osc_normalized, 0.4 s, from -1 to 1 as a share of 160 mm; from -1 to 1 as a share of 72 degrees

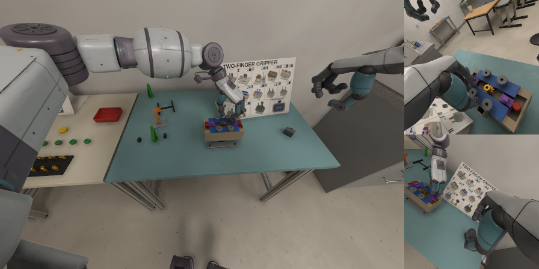R 614 -297 300, 0 0 -100, 90 43 0, 13, tips 24 34 133, 26 82 135, 9 54 93. L 688 -18 132, -1 0 -100, 27 96 0, 27, tips 23 -34 154, 34 -82 155, 9 -81 154. Base. Head 11 51. Camera 202 14 561, 62 12 -77, 18 -98 0

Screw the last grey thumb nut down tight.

[0.000, 0.000, 0.000, 0.000, 0.000, 0.000, 0.77, 0.000, 0.000, 0.000, 0.000, 0.000, 0.000, 0.000, 0.000, 0.000, -0.001, -0.004, 0.001, -0.006, 0.000, 0.100, 0.54, 0.000, 0.000, 0.000, 0.000, 0.007, 0.000, 0.000, 0.000, 0.000, 0.000, 0.000, 0.000, 0.000, 0.000]
